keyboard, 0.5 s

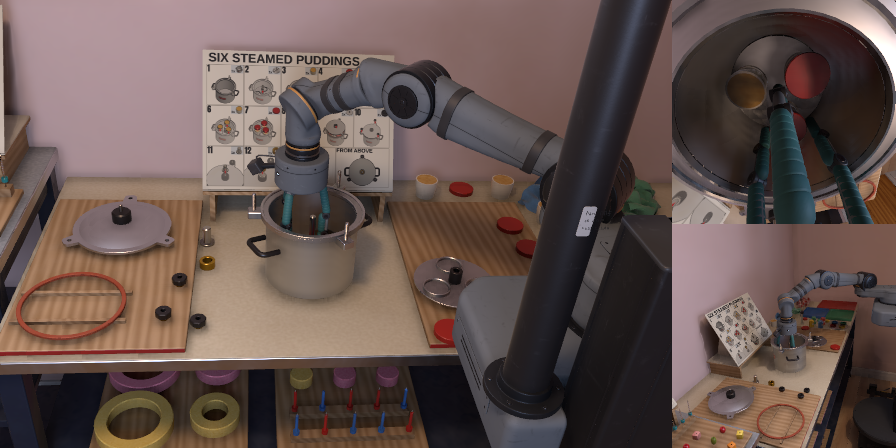R -23 790 1160, 0 100 0, 53 0 -85, 70. Base. Camera 864, 4 54 84, 100 -7 0

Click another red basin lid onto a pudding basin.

> f4 x2
